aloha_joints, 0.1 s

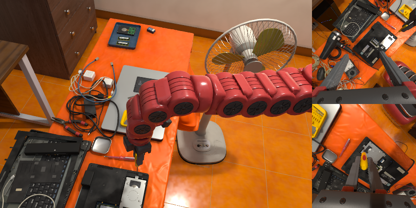R joints 45 27 -33 3 -7 -32 -16, 665 -123 186, 1 1 -100, -59 81 0, 18. L joints 56 29 -33 12 12 -38 155, 711 160 399, 33 -29 -90, -65 -76 1, 80. Torso joints 725. Camera 595 193 902, 6 -60 -80, -98 -20 7
[0.978, 0.505, -0.568, 0.206, 0.211, -0.657, 2.702, 1.00, 0.778, 0.478, -0.571, 0.051, -0.118, -0.566, -0.282, 0.22, 0.725]

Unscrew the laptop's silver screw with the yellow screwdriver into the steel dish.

[0.979, 0.505, -0.570, 0.206, 0.208, -0.657, 2.701, 1.00, 0.720, 0.419, -0.550, 0.113, -0.289, -0.616, 0.391, 0.01, 0.726]
